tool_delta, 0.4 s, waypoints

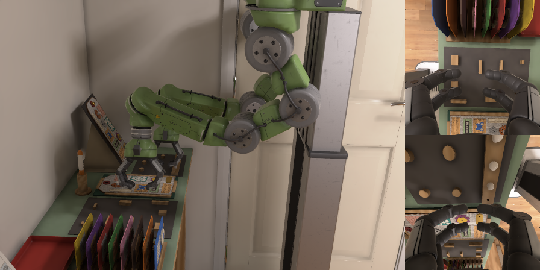R -118 692 1441, -2 96 -26, 100 1 -5, 14, tips 18 -15 131, 18 15 130, -18 15 131, -18 -15 131. L -168 622 1139, -1 95 -31, -100 0 4, 37, tips 18 27 130, 18 -26 131, -18 -26 131, -18 26 131. Base. Camera 727, 1 37 93, 100 -2 0

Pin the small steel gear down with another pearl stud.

R528532501499500500500t500500500i500500500m500500500r500500500 L500500500500500500499t500499500i500500500m500499500r500501500 B500500500
